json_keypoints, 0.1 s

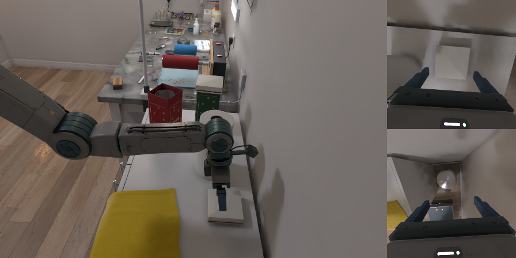R 724 -240 224, 0 0 -100, 0 -100 0, 110. L 763 271 90, 16 0 -99, -1 -100 0, 110. Camera 671 -225 687, -1 80 -60, 100 5 5
{"right": {"points": [724.5, -239.4, 344.3, 724.4, -174.6, 224.2, 724.3, -304.6, 224.4]}, "left": {"points": [744.4, 271.5, 208.6, 762.7, 206.3, 90.1, 763.6, 336.3, 90.0]}}

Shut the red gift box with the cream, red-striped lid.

{"right": {"points": [724.4, -239.5, 344.3, 724.3, -174.7, 224.2, 724.2, -304.7, 224.4]}, "left": {"points": [761.7, 270.2, 182.8, 779.8, 204.7, 64.5, 781.9, 334.7, 64.3]}}
